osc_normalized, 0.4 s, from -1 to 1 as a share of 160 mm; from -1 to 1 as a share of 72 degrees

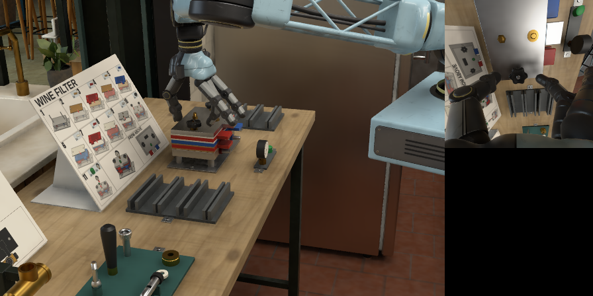R 731 42 142, 0 -1 -100, -98 -18 0, 72, tips 0 -49 176, 30 124 157, 0 46 178, -30 124 157. Camera -209 1205 684, 54 -74 -39, -81 -58 -2

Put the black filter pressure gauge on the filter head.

[-0.036, -0.026, 0.179, 0.001, -0.001, 0.134, 0.05, 0.000, 0.000, 0.000, 0.000, 0.000, 0.000, 0.000, 0.000, 0.000, 0.000, 0.000, 0.000]
